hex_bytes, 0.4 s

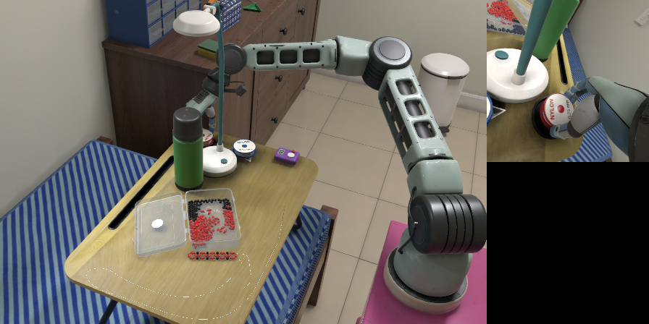R -80 814 1150, 4 100 -6, -83 -1 -56, 53, tips 13 6 105, 20 73 105, 5 70 105, -8 36 47, -18 36 43. Camera 1109, 3 62 78, 100 -5 0

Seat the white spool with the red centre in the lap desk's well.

7F87F784280080080086D800800800800800800800800800800800800800800800
